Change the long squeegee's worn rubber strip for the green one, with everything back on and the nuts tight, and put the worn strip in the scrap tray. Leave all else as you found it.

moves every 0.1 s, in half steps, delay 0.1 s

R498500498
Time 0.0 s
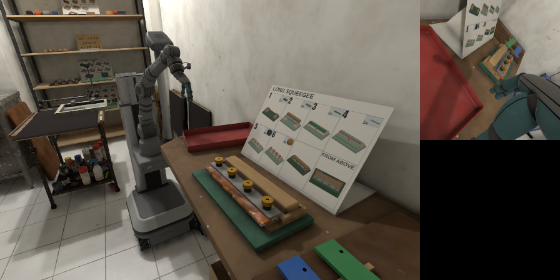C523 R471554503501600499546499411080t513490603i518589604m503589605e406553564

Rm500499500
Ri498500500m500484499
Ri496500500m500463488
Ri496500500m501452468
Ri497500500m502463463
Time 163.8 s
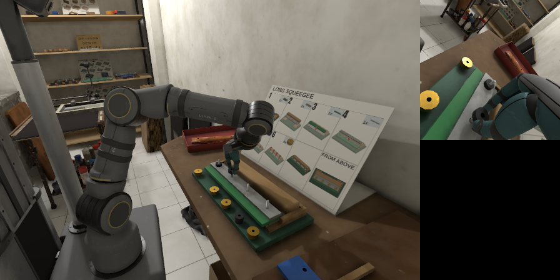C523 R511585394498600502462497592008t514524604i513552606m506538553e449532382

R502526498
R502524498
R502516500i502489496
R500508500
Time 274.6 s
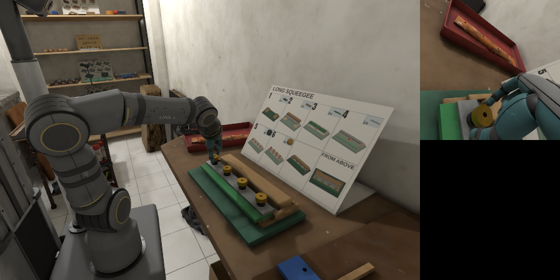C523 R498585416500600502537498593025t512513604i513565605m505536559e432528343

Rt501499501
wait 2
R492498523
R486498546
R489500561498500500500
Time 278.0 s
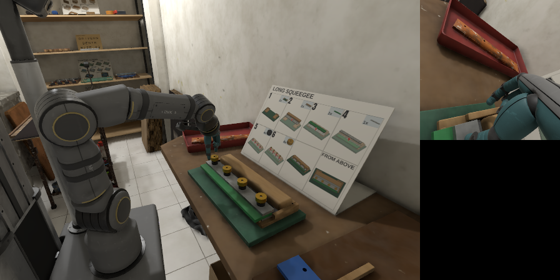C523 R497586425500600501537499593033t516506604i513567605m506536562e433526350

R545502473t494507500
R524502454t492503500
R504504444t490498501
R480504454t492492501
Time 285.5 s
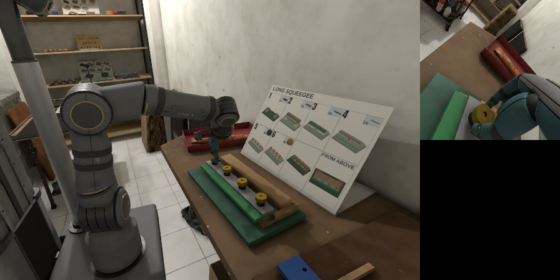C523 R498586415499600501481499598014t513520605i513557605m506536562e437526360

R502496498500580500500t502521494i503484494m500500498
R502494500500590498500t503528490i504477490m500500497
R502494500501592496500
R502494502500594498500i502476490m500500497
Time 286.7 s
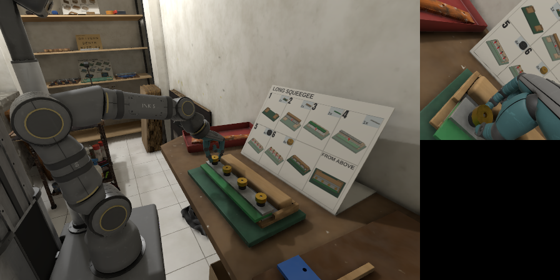C523 R498586416501600501589499546010t509523604i513554605m506536554e419527350

R499500504
hold
R497500506500506502500
R497500504500526502500t503526490m500501500
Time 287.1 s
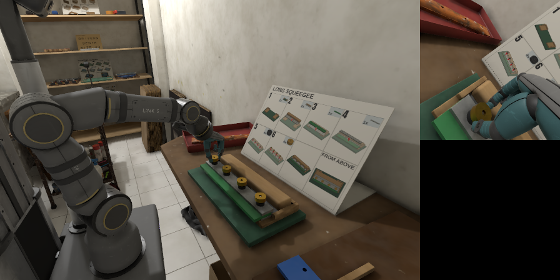C523 R498586416501600501577498564010t515523605i513554605m506537553e421527348

R499500504500544502500
R499502504502554500500
R499502504502558500500
R499500504502558500500
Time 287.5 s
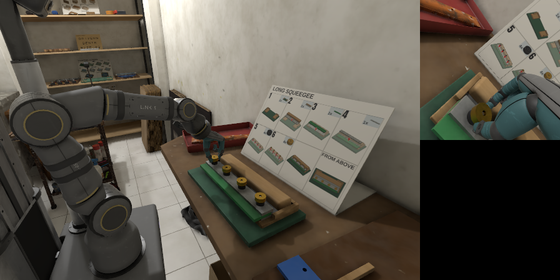C523 R498586416501600501588499548010t511523604i513554604m506538553e419527350

R499500504500560500500t509526490
R499500504500560500500
R500500502500554500500
R499500504500542500500t513526490
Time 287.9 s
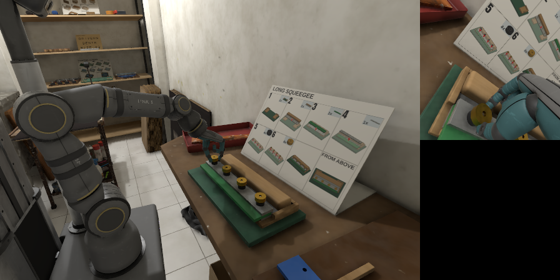C523 R499586416502600501599498516009t507524604i514553604m506538553e418526355

R502500500500490500500
Rt516525490
hold
hold
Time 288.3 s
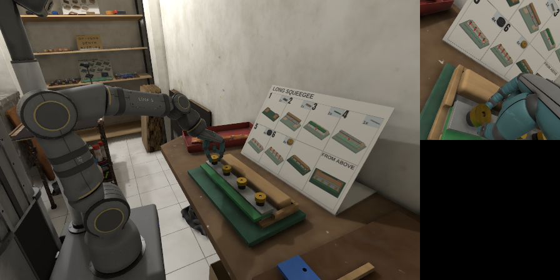C523 R499587416502600500600498507008t506524604i514553604m506538553e418526356

hold
R502500500500500500500
Rt515526489i503481492
hold
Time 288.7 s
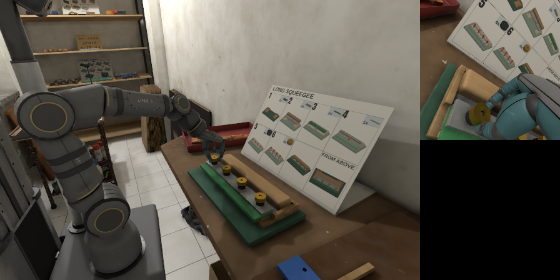C523 R499586416502600500599498513009t509524604i514553604m506538553e418526356

hold
Ri500479491
hold
Rt512525490
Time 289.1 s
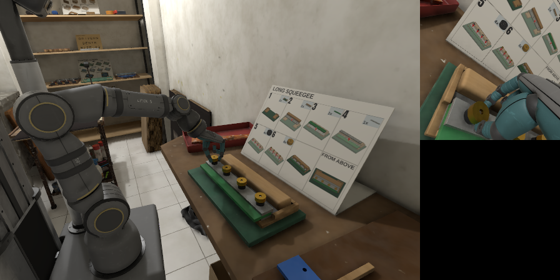C523 R499586415503600500599497513009t511524604i515553604m506538553e417526355

R500500510502502502500t506512497i502492498
R500498512502504502500t498499500i503503501
R500498514t499498500i503504501
Ri502504500
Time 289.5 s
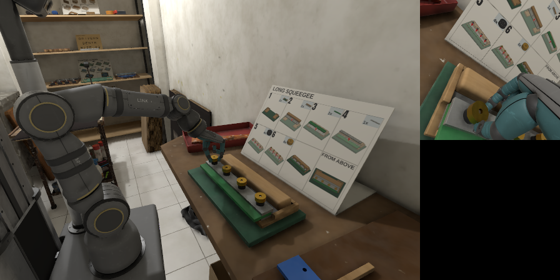C523 R499586415502600500599498511010t511522604i515553605m506538553e418526356

Rt502499500i501502500
Rt503498500i501503500
Rt505490500i500511501m500499504
Rt505485500i498515501m500498506
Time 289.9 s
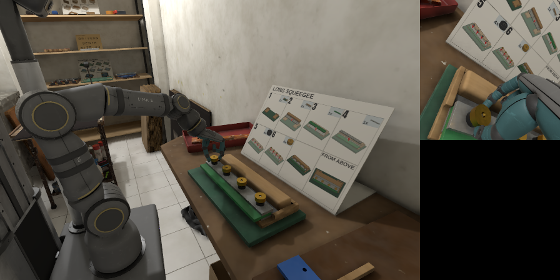C523 R499586417502600500599498511016t510518604i517557605m506538553e418526356

R502488498t503488500m500498506
R503468496t501495500i497506500m499500505
R501440496m499500504
R497416493t499501500
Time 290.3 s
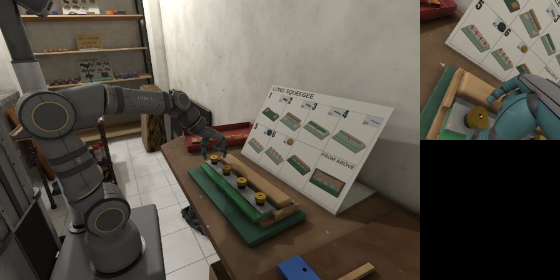C523 R499583417502600500599498511034t513507604i514570606m505536560e418526356

R488404490m500500502
R479400482502498502500
R473410481502496502500
R474426483
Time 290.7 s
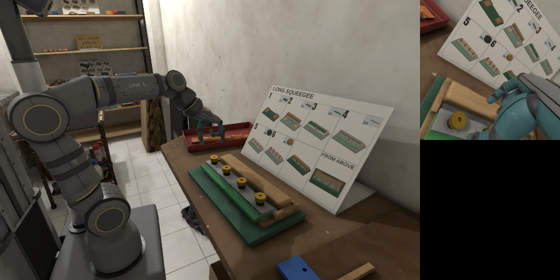C523 R497568415502600501599498511033t513507604i513570606m505536562e416527354

R481448491
hold
R498488498
hold
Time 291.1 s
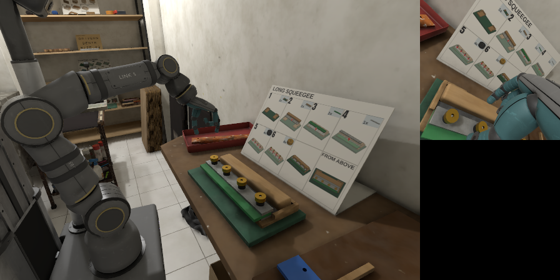C523 R493560413501600501599499513033t513507604i513570606m505536562e414528352

hold
hold
hold
hold
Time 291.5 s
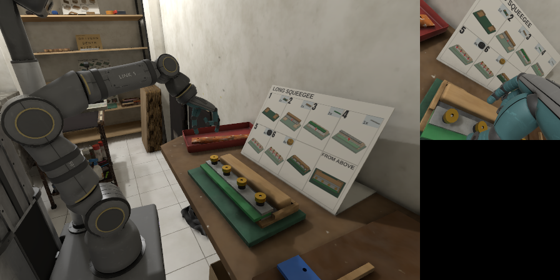C523 R493559413501600501599499513033t513507604i513570606m505536562e414528352

hold
hold
hold
hold
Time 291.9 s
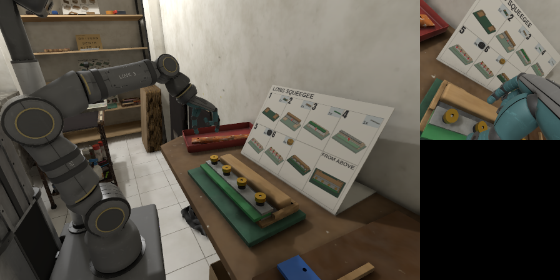C523 R493560413501600501599499513033t513507604i513570606m505536562e414528352

done
